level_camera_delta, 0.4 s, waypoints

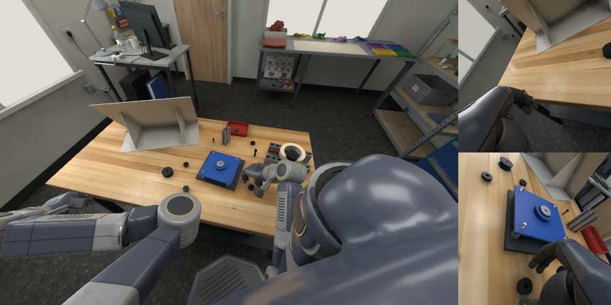R 95 599 329, 0 100 0, -67 1 74, 45, tips 15 17 124, 23 76 126, 6 77 125, -10 40 66, -21 39 60. L -439 495 166, 0 100 0, 50 0 -87, 73, tips 15 -3 125, 24 -91 126, 6 -91 126, -10 -40 66, -21 -39 60. Base. Head -30 50. Camera 1437, 0 76 65, 100 0 0

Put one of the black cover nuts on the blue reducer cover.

R501504501500500500493t500505500i500494500m500495500l500501500 L501500501500500500501t500501500i500500500m500500500r500500500l500500500 B500500500
